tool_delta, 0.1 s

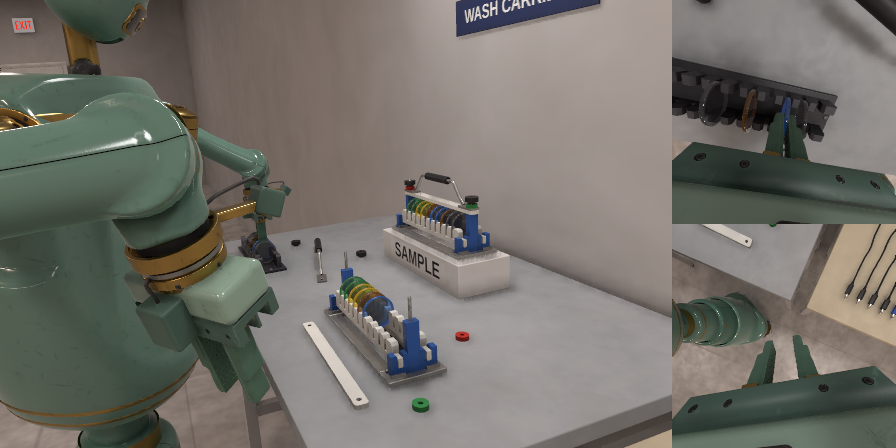R -101 231 399, 17 95 25, 83 0 -56, 26. L -228 373 1337, 0 100 -1, 34 -1 -94, 4. Base. Camera 434, -2 24 97, 100 8 0

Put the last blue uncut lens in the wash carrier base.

R500500500 L500500499500500500496
